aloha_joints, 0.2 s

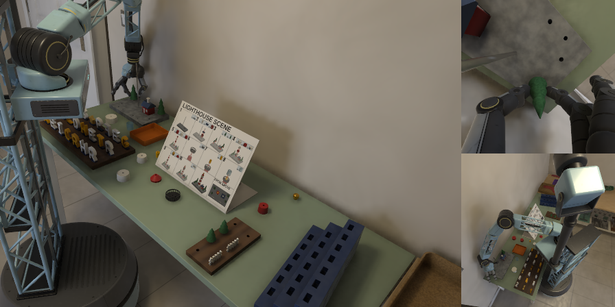R joints -52 65 22 87 -32 35 -71, 344 680 65, -4 2 -100, -94 35 4, 25, tips 0 -26 176, 30 104 172, 0 23 178, -30 109 169. Torso joints 639. Base. Camera 331 -1312 951, 24 81 -54, 97 -24 8
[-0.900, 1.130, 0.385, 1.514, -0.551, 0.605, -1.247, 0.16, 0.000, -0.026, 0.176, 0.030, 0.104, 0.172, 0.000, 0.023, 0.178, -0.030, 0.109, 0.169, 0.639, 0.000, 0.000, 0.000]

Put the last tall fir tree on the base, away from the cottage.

[-0.912, 1.124, 0.373, 1.520, -0.557, 0.600, -1.234, 0.07, 0.000, -0.022, 0.175, 0.030, 0.101, 0.173, 0.000, 0.016, 0.176, -0.030, 0.106, 0.171, 0.639, 0.000, 0.000, 0.000]
